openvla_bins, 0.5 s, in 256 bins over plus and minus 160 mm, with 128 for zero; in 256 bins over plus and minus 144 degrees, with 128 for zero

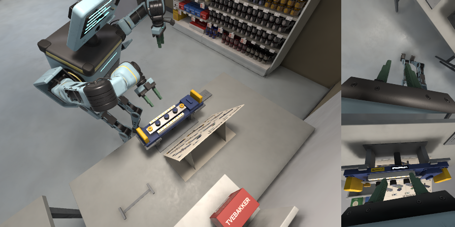R -83 -70 880, 59 76 27, 63 -64 44, 60. L -62 -456 1014, 8 56 83, -33 80 -51, 38. Base. Camera 887, -7 -56 -83

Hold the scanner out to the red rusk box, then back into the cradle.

111 101 103 137 116 127 139 128 128 128 128 128 128 87 128 128 128
